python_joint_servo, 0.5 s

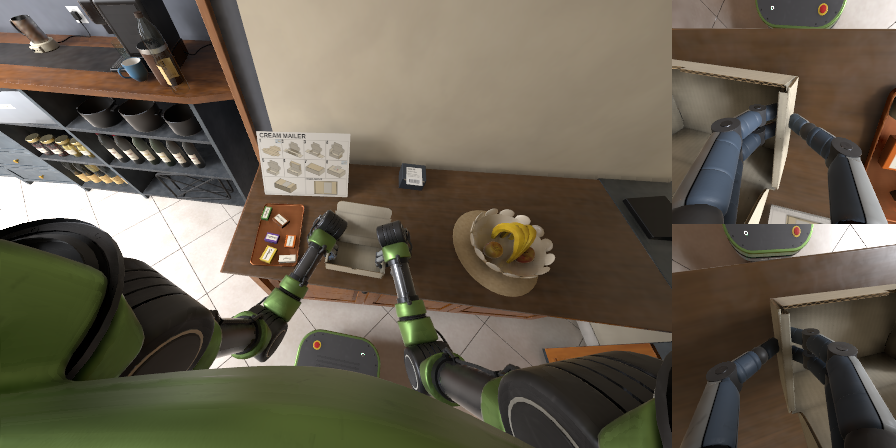R joints -19 1 98 -27 -107 -77, 448 -113 86, 0 22 -98, 0 98 22, 4, tips 0 -12 145, 12 9 146, -12 9 146. L joints -20 1 98 -27 -107 -76, 447 108 87, 0 -22 -98, 0 98 -22, 4, tips 0 12 145, 12 -9 147, -12 -10 146. Torso joints 764. Base. Camera 100 13 924, 50 9 -86, 18 -98 0
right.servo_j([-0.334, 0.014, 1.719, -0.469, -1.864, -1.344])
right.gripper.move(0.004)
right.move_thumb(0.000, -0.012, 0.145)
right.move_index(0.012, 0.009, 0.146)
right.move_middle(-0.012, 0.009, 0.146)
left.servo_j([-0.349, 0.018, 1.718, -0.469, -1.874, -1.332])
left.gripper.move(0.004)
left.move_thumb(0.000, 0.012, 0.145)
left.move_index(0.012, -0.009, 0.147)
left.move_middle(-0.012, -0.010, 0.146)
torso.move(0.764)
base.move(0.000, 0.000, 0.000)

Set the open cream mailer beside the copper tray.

right.servo_j([-0.330, 0.006, 1.730, -0.467, -1.862, -1.349])
right.gripper.move(0.000)
right.move_thumb(0.000, 0.002, 0.138)
right.move_index(0.012, -0.002, 0.142)
right.move_middle(-0.012, 0.000, 0.142)
left.servo_j([-0.357, 0.014, 1.726, -0.470, -1.879, -1.326])
left.gripper.move(0.000)
left.move_thumb(0.000, -0.003, 0.139)
left.move_index(0.012, 0.004, 0.141)
left.move_middle(-0.012, 0.001, 0.142)
base.move(0.057, 0.102, -0.031)
